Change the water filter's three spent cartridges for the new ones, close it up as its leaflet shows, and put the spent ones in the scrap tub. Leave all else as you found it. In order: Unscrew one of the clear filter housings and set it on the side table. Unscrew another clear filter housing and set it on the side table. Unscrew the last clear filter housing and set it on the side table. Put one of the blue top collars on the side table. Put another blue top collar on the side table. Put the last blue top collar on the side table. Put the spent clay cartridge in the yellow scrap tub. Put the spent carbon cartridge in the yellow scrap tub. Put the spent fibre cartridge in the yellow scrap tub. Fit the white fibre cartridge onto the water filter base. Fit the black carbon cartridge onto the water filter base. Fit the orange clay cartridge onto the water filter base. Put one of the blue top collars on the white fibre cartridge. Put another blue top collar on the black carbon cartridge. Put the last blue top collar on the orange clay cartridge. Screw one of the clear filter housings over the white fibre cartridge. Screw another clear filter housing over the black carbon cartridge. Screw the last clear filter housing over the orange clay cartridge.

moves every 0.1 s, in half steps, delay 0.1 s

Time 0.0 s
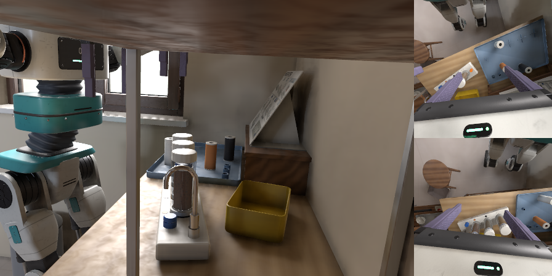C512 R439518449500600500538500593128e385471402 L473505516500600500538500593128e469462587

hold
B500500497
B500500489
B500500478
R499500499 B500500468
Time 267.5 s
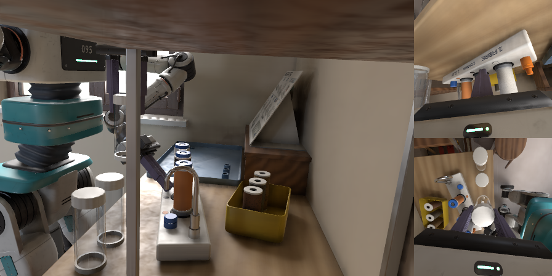C512 R455524429500600500405500531058e413466367 L478581455567560457553500585000e480497524

R516474518500448500500
R524488530500446500500
R531498537500442500500
R533502544501438499500e543500534
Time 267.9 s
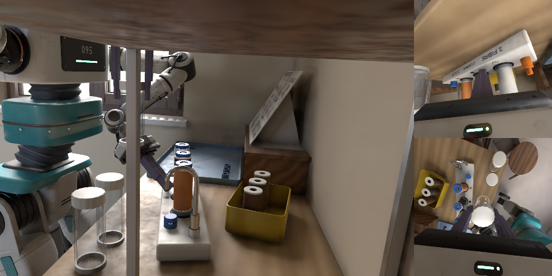C512 R458517433500600499400500491058e418464371 L478581455567560457553500585000e480497524

R534502545501436499500
R536500547501434499500
R536500547501434499500
R536500544500434497500e537504542
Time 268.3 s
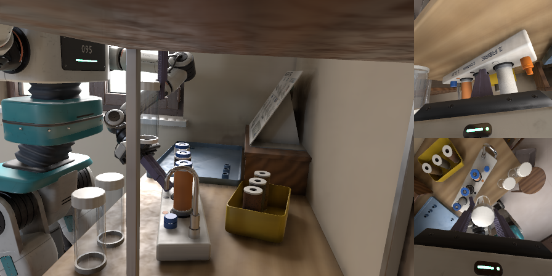C512 R466518443500600500416500445058e428465380 L478581455567560457553500585000e480497524

R536500544499434499500
R534500545500434500500
R534500548501434499500e531506545
R536500547501432499500
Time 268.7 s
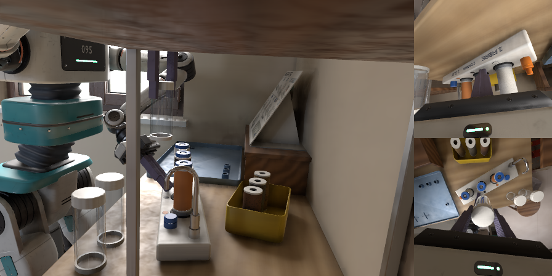C512 R473518453500600499453499411058e436467390 L478581455567560457553500585000e480497524

R534500545500434500500
R533500541500438500500
R531500539501440499500e519504541
R526502531501450499500
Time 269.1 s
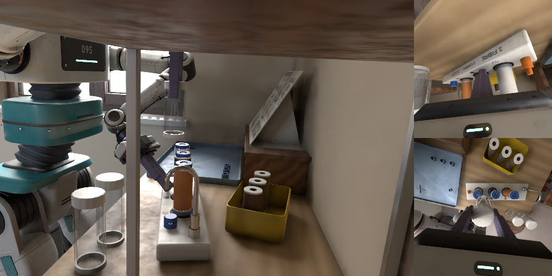C512 R480518461500600500496500400058e443468401 L478581455567560457553500585000e480497524

R518506524501462499500
R513516516501476499500
R510522510500486500500
R503524506500492500500
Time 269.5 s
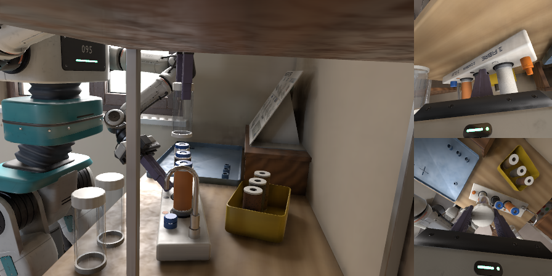C512 R485519468500600500531500405058e445470406 L478581455567560457553500585000e480497524

R500520503
R499512499
R501504499
hold
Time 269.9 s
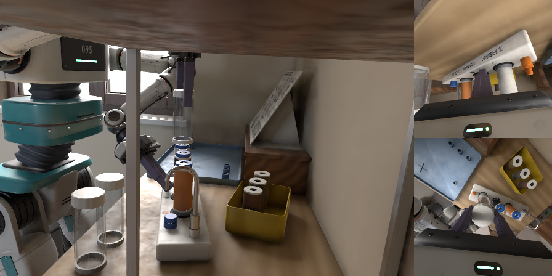C512 R485524469500600500534500406058e446472406 L478581455567560457553500585000e480497524

hold
hold
R500506500
R500514500
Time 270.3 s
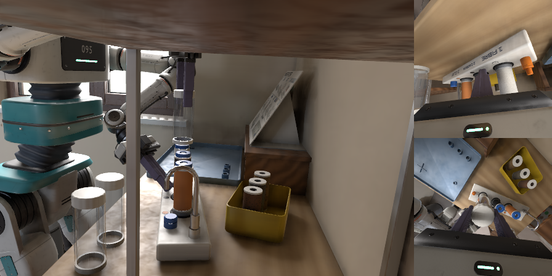C512 R485524469500600500534500406058e446472407 L478581455567560457553500585000e480497524

R501520499
R500522500
R500522500
R500518500e500502497
